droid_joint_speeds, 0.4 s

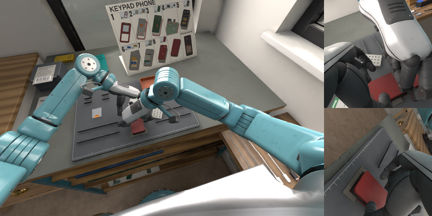R joints 46 21 -52 114 55 -79 -27, 408 0 30, 18 0 -98, 0 100 0, 32, tips 16 15 108, 16 79 109, 6 44 74. L joints 60 10 -48 70 86 -92 -34, 444 0 40, -44 -1 -90, -1 100 0, 30, tips 16 -15 107, 16 -78 108, 6 -43 74. Torso joints 294. Base. Camera 143 -20 479, 56 -16 -81, -28 -96 0

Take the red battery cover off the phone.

[-0.04, 0.01, -0.02, -0.04, -0.03, 0.06, -0.04, 0.67, 0.000, 0.000, 0.000, 0.000, 0.000, 0.000, 0.000, 0.000, 0.000, -0.04, 0.00, -0.01, -0.01, -0.02, 0.03, -0.04, 0.66, 0.000, 0.000, 0.000, 0.000, 0.000, 0.000, 0.000, 0.000, 0.000, 0.000, 0.000, 0.000, 0.000]
